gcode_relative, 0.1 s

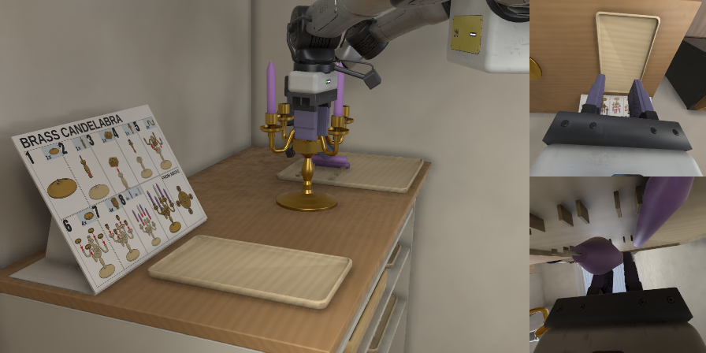R 319 -530 918, -72 24 -65, -32 -95 0, 20. L 400 228 1132, 1 0 -100, 44 90 0, 38. Base. Camera 431 1236 1321, 5 -96 -26, -100 -5 1

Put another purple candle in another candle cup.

T1 G91 G1 X4.0 Y5.9 Z22.6 A2.8 B-4.7 C1.1 S0.0
